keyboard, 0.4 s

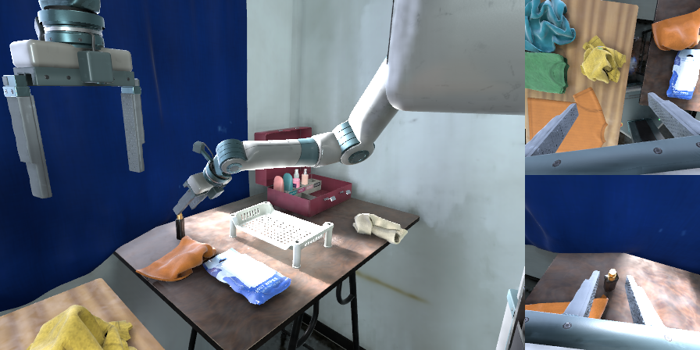R -230 350 886, -59 69 41, 57 0 82, 48. L -233 119 424, 0 100 0, 49 0 87, 128. Base. Camera 461, 0 27 96, 100 -1 0

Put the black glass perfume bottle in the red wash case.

R> a15 f20 w10 i1 j2 x10
